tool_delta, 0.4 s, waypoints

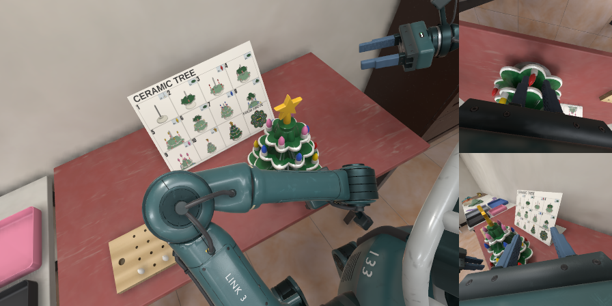R 274 407 528, -95 26 20, 20 0 98, 56. L 121 594 267, -17 91 38, -92 -1 -40, 26. Base. Camera 1518, -12 82 56, 99 15 0

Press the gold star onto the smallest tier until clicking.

R500500500 L497500512500500500500
